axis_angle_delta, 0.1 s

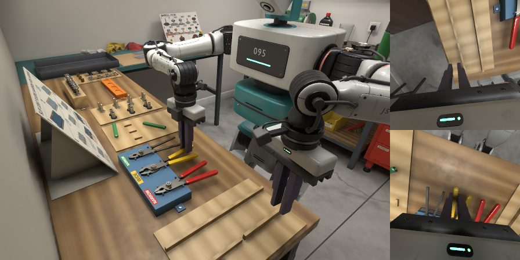R 402 -44 44, 0 0 -100, -13 99 0, 14. L 402 328 113, 0 0 -100, -13 -99 0, 15. Base. Camera 763 508 521, -50 -69 -53, -81 58 1

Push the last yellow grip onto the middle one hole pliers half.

right position: 1.2 0.1 0.0; rotation: 0.27 -0.95 -0.13 0.3; gripper: 0.0
left position: 0.0 0.0 0.0
base: 0.0 0.0 0.0
